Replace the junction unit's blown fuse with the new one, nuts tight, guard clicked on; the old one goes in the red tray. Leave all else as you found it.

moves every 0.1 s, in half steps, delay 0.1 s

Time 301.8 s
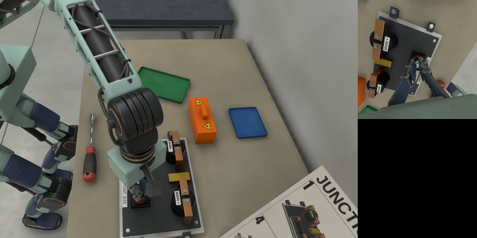C550 R495651320501600502419503441009e442561388

R500500500500604500500e519520515
R500500500502606500500
R500500500500604500500
R500500500500606502500
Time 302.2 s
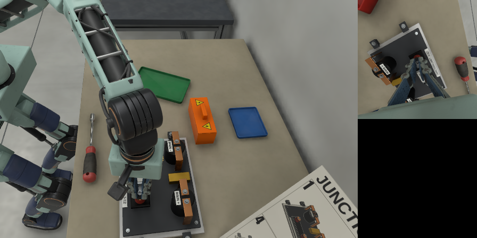C550 R495651320503600501404503527009e446566392

R500500500500604502500e517522514
R500500500500606500500
R500500500500608500500
R500500500500604500500e514522511
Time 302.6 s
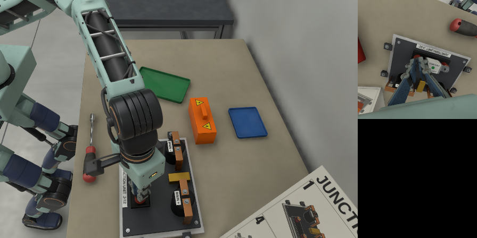C550 R495651319503600499443502582009e448569394

R500498500500606500500
R500498500500606502500
R500498500500606502500
R500498500500606500500e514522510
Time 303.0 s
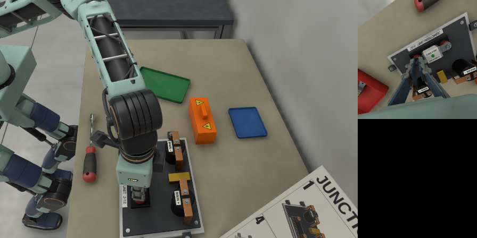C550 R494651320501600498519502598009e451573396

R500498500500602500500
R500500500500576500500
R500500500500550500500
R500500500500524500500
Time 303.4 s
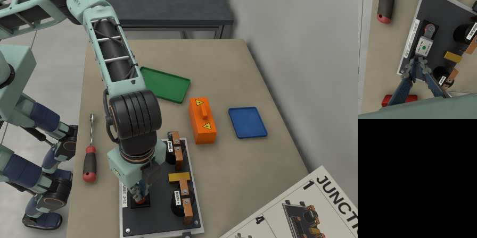C550 R494651320500600498575501566009e453577397

hold
hold
R500500500500498502515
R500500500500500500507
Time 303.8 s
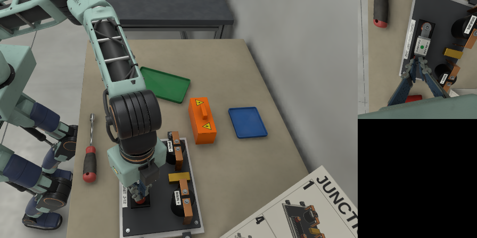C550 R494651320500600498579501561009e453577398

R500500500500500500500
hold
R500498500
R500488500
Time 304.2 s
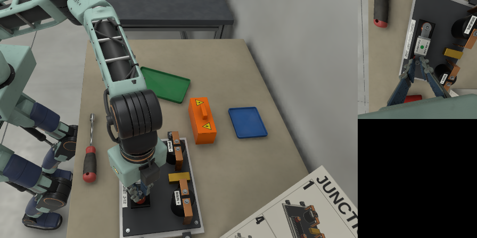C550 R494651320499600498579502562017e453577397

R500478500500498500500
R498482500500484500500
R498492500500466500500
R500500500500436500500e497494497
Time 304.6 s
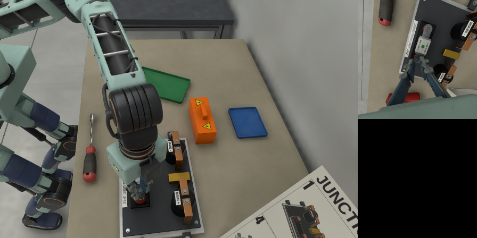C550 R494647320500600498570502571017e452575397

R500500500500408500500
R500500500500396500500
R500498498500394498500e489482493
R500500500500394500500
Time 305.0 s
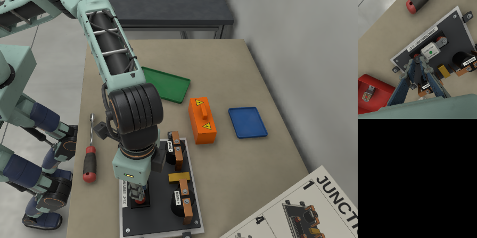C550 R494647320501600498515502599017e451573396

R500502500500394500500
R500500500500394500500
R500500500500394500500
R501498502500394498500e487482493
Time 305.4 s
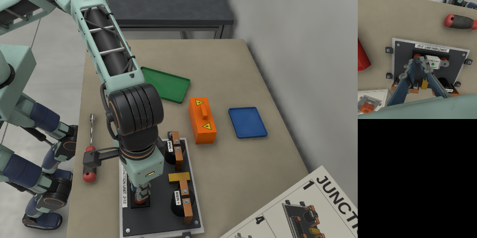C550 R494647319502600500431502572017e447567393

R500498500500396498500
R500500500500394500500
R500500498500394500500
R500500500500396500500
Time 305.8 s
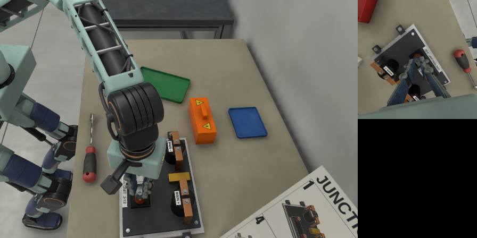C550 R495647320502600502400502501017e444564390

R498500500500396500500e486486490
R500500500500396500500
R500500500500394498500
R500498500500392498500
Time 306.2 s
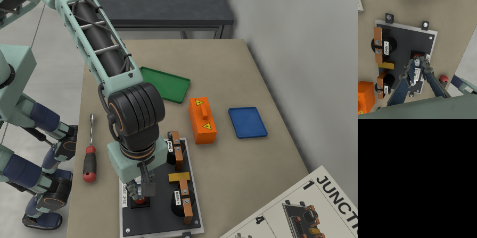C550 R495647320501600503430503429017e441560387

R500500500500394500500e486488489
R502500500500394500500
R500500500500396500500
R498498500498396500500
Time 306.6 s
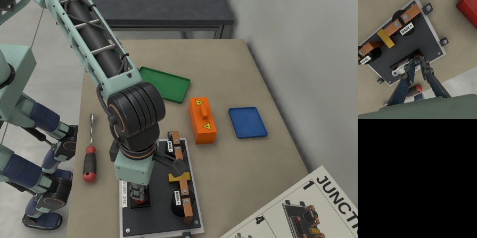C550 R495647320499600503502503400017e438557384

R500500500498396500500
R500500500500394500500e487494485
R500500500500396500500
R500500500500394500500
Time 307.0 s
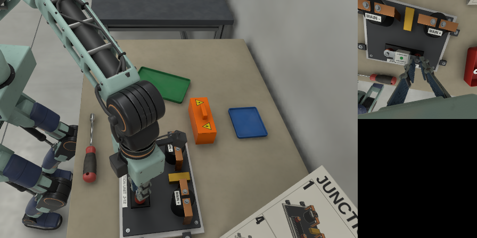C550 R494647320498600501566502425017e435556381

R500500500500396500500
R500500500500392500500
R500500500500396500500e487496485
R500500500500396498500
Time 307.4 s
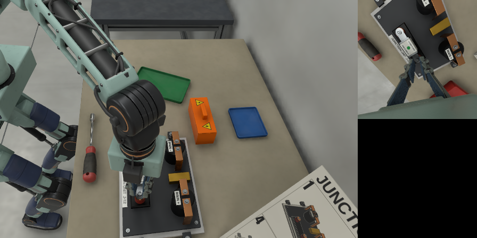C550 R494647320498600498600502505017e431554376

R500500500500398498500
R500500500500424500500
R500502500500450500500
R500510500500478500500
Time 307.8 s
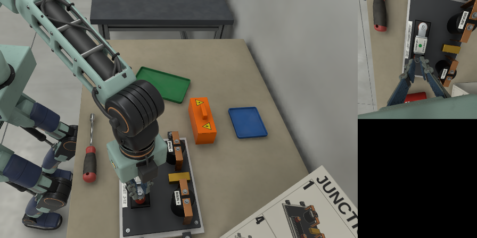C550 R494647320499600498582502557017e429553373

R500516500500494500500
R501516502
R502510500
R500504500
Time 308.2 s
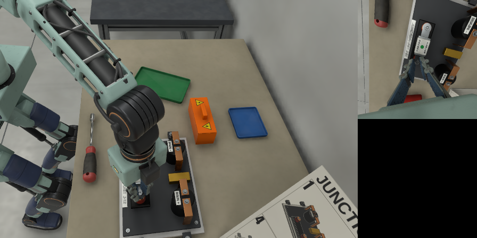C550 R494650320499600498579502562017e429554372

R500502500
hold
hold
R500500500500500500484
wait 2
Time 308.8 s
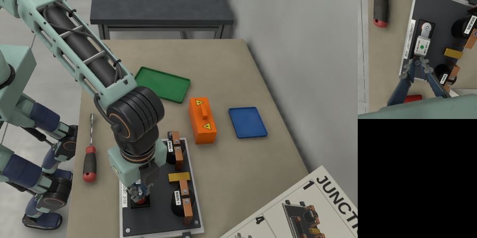C550 R494651320499600498579502562010e429554372

hold
hold
hold
R500500500500508500500
